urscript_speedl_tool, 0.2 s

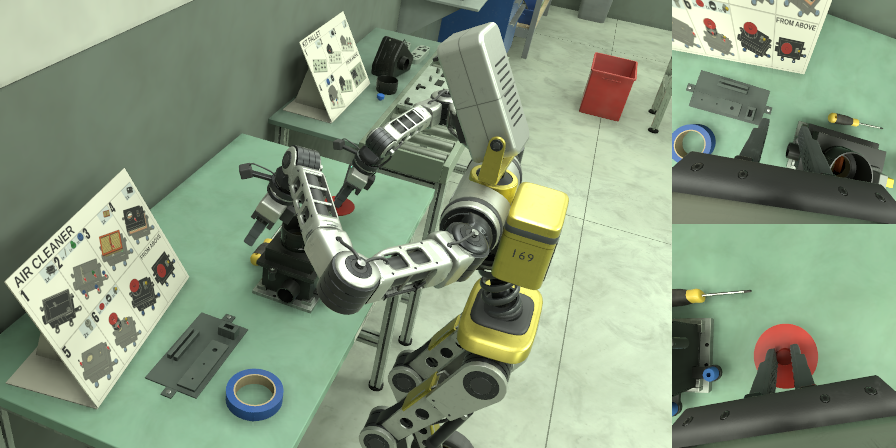R 120 994 1586, -40 91 7, 16 -1 99, 20. L -73 853 1201, -39 91 12, 30 0 95, 41. Base. Camera 1075, 6 56 83, 99 -11 0

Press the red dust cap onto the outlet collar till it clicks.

speedl(in_tool([0.105, -0.103, -0.186, 0.12, -0.01, -0.26]), a=5) # right
rq_move(232) # right
speedl(in_tool([0.000, 0.000, 0.000, 0.00, 0.00, 0.00]), a=5) # left
rq_move(161) # left
set_base([0.000, 0.000, 0.00])
